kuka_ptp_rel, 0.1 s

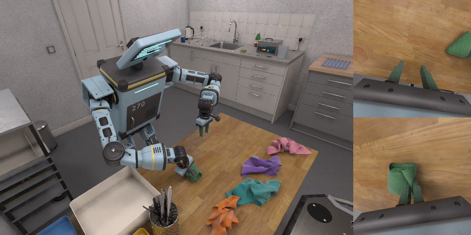R joints 80 23 -82 81 75 -68 49, 503 -48 785, -3 32 -95, 9 -94 -32, 8. L joints 93 47 -86 116 76 -88 69, 422 199 896, 0 0 -100, 0 -100 0, 45. Torso joints 456. Base. Camera 1008 -601 1651, -61 58 -54, 71 70 -4

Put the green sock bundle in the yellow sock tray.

R: PTP_REL {A1 1.46, A2 -0.46, A3 -0.14, A4 1.08, A5 -0.22, A6 -1.92, A7 2.16}
R: GRIP(5.0)
